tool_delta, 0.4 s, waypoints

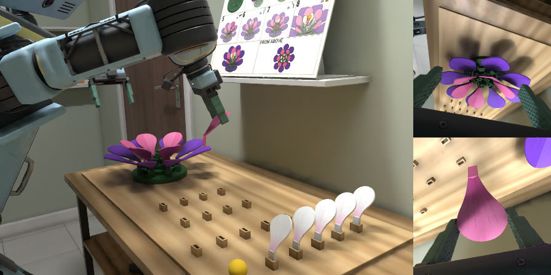R 26 145 937, 38 92 8, -25 2 97, 68. L -316 125 1241, 25 90 -36, 80 2 60, 110. Base. Camera 351, -1 21 98, 100 4 0

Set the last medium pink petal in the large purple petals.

R552653485509500519490 L500500500500500500500 B500500500
